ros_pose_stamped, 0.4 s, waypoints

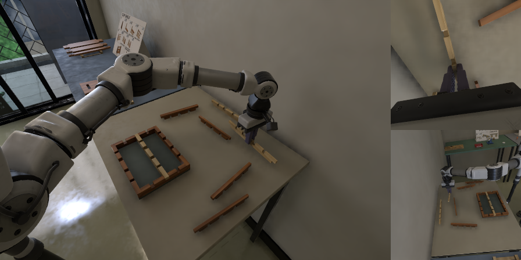R 855 -15 42, 0 0 -100, -99 14 0, 7. Base. Camera 391 -282 542, 46 59 -67, 78 -62 -1
pose: {position: {x: 0.8553, y: -0.0149, z: 0.0424}, orientation: {x: 0.655, y: -0.755, z: 0.001, w: 0.000}}
gripper: {position: 0.0071}
base: {forward: 0.0000, left: 0.0000, turn_left: 0.000}

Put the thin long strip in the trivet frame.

pose: {position: {x: 0.8175, y: 0.0110, z: 0.0730}, orientation: {x: 0.658, y: -0.753, z: 0.002, w: 0.000}}
gripper: {position: 0.0002}
